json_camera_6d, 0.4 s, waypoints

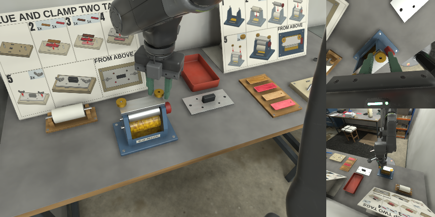R -11 -45 599, -2 69 72, 95 25 -21, 35. Base. Camera 535, 2 -69 -72
{"arm": {"position": [-0.011, -0.045, 0.599], "rotation": [0.326, -0.678, 0.659, 0.945, 0.251, -0.209], "gripper": 0.035}, "base": [0.000, 0.000, 0.000]}

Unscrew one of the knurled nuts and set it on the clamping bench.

{"arm": {"position": [-0.011, -0.045, 0.598], "rotation": [0.930, -0.250, 0.270, 0.367, 0.678, -0.636], "gripper": 0.035}, "base": [0.000, 0.000, 0.000]}
